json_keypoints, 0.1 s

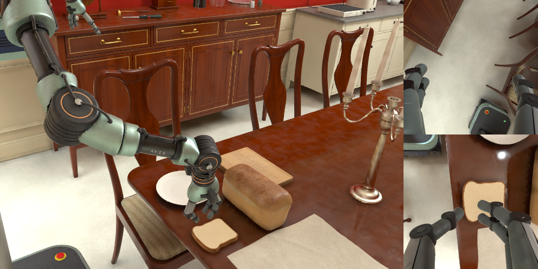R 380 -568 862, 15 17 -97, 99 -1 15, 21, tips 0 -19 146, 12 19 147, -12 18 147. L 479 479 1137, 38 20 -90, 40 -92 -4, 126, tips 0 75 145, 12 -74 147, -12 -74 147. Camera -162 -1260 1584, 53 70 -47, 81 -58 5
{"right": {"points": [362.4, -588.6, 978.9, 360.2, -568.2, 859.0, 400.5, -568.7, 865.1], "thumb": [0.0, -19.4, 145.9], "index": [11.5, 18.6, 146.7], "middle": [-11.5, 18.3, 146.8]}, "left": {"points": [433.5, 455.0, 1244.8, 508.3, 412.4, 1133.8, 450.4, 546.4, 1139.5], "thumb": [0.0, 75.1, 145.5], "index": [11.5, -74.1, 146.5], "middle": [-11.5, -74.1, 146.5]}}

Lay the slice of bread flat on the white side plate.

{"right": {"points": [361.8, -583.7, 967.6, 360.3, -568.5, 846.8, 400.6, -568.7, 853.2], "index": [11.5, 19.3, 146.8], "middle": [-11.5, 19.3, 146.8]}, "left": {"points": [433.7, 455.2, 1244.6, 508.5, 412.6, 1133.6, 450.6, 546.6, 1139.3]}}
